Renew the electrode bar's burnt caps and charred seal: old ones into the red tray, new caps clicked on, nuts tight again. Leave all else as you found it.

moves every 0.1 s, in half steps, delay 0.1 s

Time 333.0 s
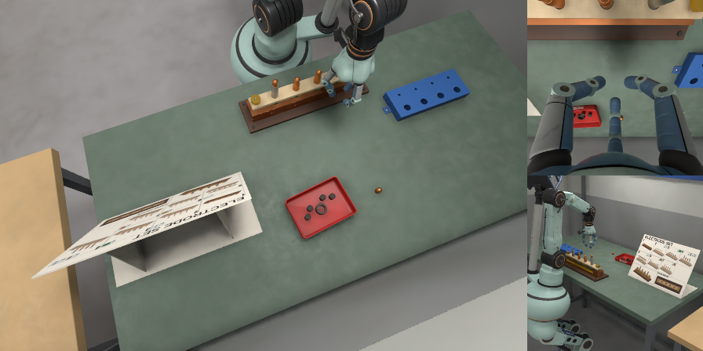C572 R554654350501600497599499485033t500475647i521512646m478513646e508559419

R547520407
R546520406
R548520405500500500500
R548520405
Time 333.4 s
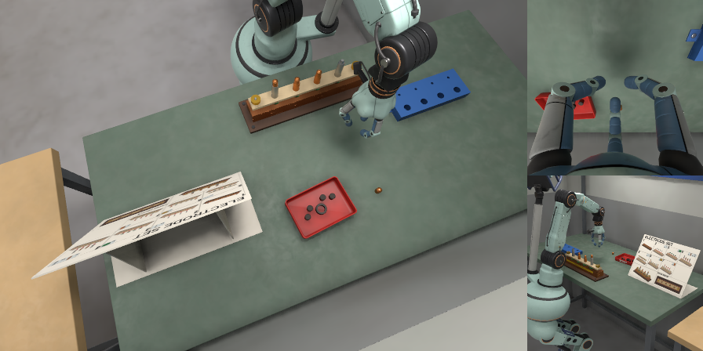C572 R563658332500600499599500485033t500475647i521512646m478513646e517563404

R548520405
R547520407499500498500
R549520407
R546522410500500500500
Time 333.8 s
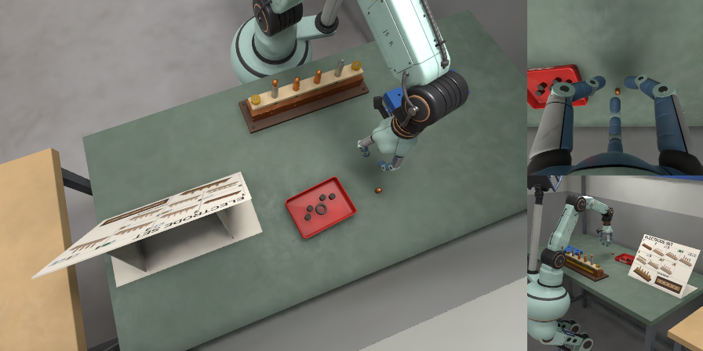C572 R575663309500600500599500485033t500475647i521512646m478513646e531576381

R541528419
R530542443
R517552469
R507550486
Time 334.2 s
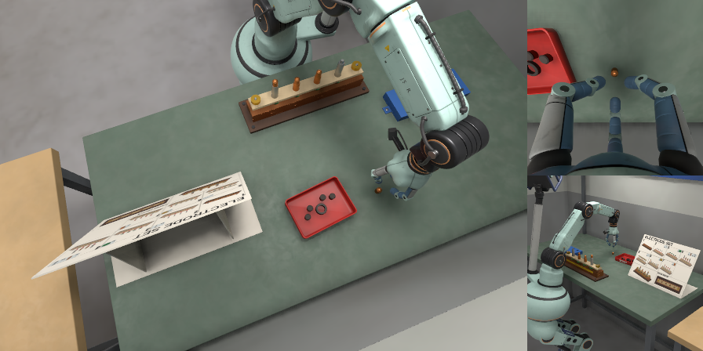C572 R582670297499600501599501484033t500475647i521512646m478513646e538586370

R503536497
R500520500
hold
hold
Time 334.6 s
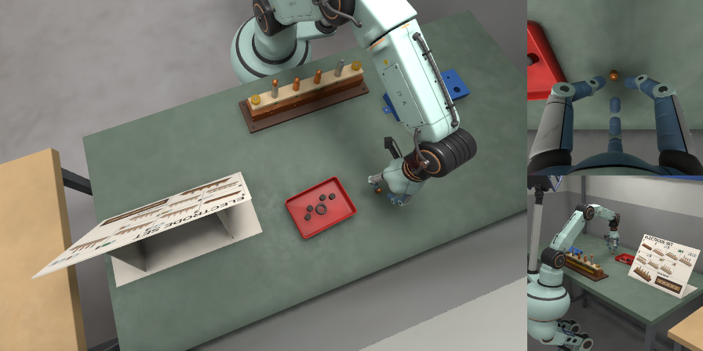C572 R582677296500600500599500485033t500475647i521512646m478513646e539590368

hold
R496510502
R493522503
R495528502
R498530501
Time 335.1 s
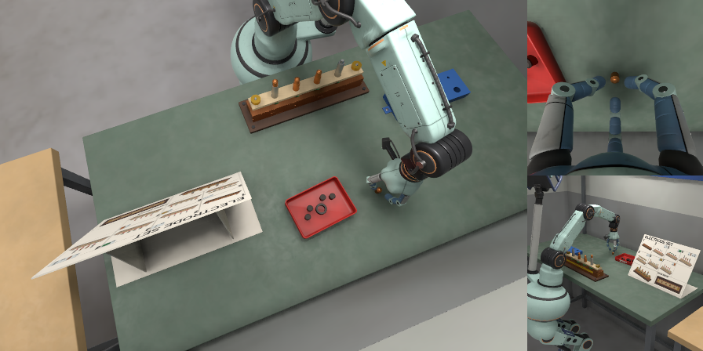C572 R581680296500600500599500484033t500475647i521512646m478513646e539590367

R500528500
R500522500
R499512503
hold
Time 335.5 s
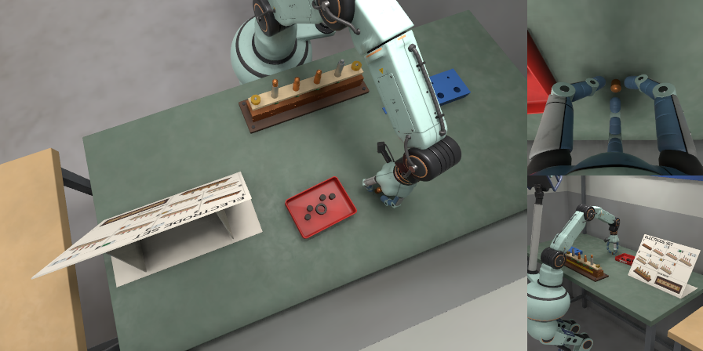C572 R581686297500600500599500485033t500475647i521512646m478513646e539591366

R500500500
Rt500505500i496498500m504498500
hold
Rt500505500i496498500m504498500
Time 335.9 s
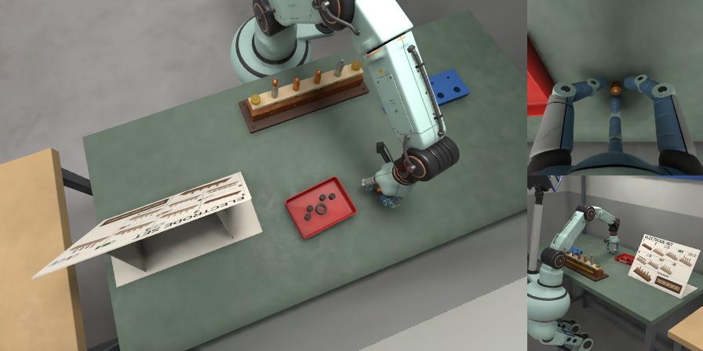C572 R581686297500600500599500485029t500478647i519511646m480512646e539591366

Rt500505500i496498500m504498500
Rt500505500i496498500m504498500
Rt500505500i496498500m504497500
Rt500505500i496497500m504497500
